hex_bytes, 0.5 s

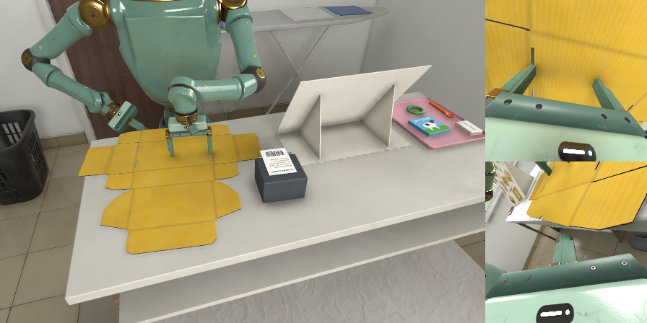R -365 633 992, 85 39 -34, -51 51 -69, 0. L -170 605 822, 0 100 0, -99 0 -13, 110. Base. Camera 1400, 0 62 79, 100 1 0

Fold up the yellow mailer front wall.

89A84C84C80689D73CFFF800800800800800800000800800800
